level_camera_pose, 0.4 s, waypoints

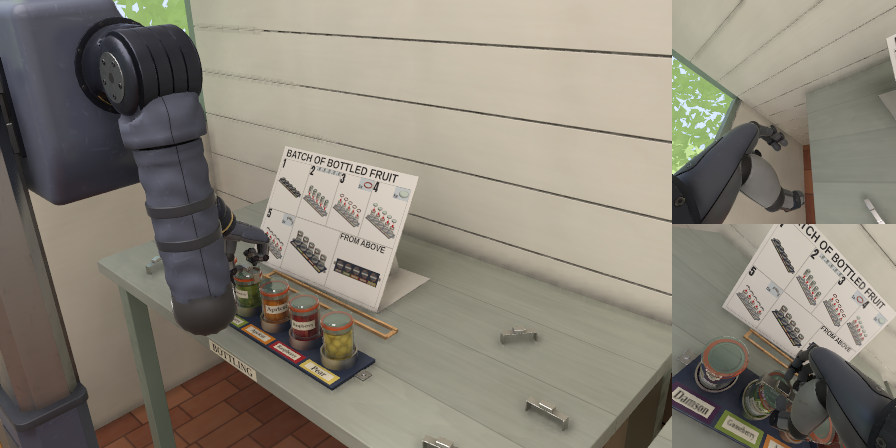R -220 599 1160, 0 100 0, 71 0 70, 13, tips 18 27 107, 17 66 107, 6 44 73, -10 41 63, -21 39 58. L -507 380 1499, 0 100 0, -36 0 -93, 69, tips 16 -5 125, 23 -88 125, 7 -89 126, -10 -40 66, -21 -39 60. Base. Camera 700, -2 40 92, 100 6 0
R445650540500600500571500570013t500500500i500500500m500500500r500500500l500500500 L373595625500600500464500407069t500500500i500500500m500500500r500500500l500500500 B500500500

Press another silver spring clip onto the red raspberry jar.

R445648540500600500571500570014t499498499i500502500m500499501r500499502l501500502 Ll500499500
